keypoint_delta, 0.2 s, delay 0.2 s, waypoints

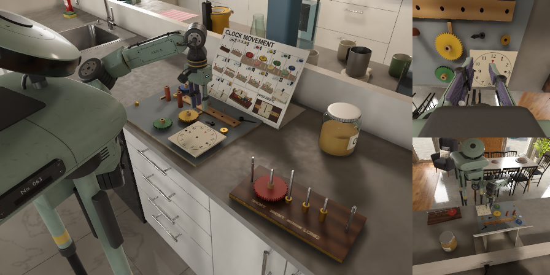R -49 590 988, 0 100 -1, 72 -1 -70, 32. Base. Camera 719, -3 60 80, 100 5 0

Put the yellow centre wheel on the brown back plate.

R453533571499500501503501505 B500500500
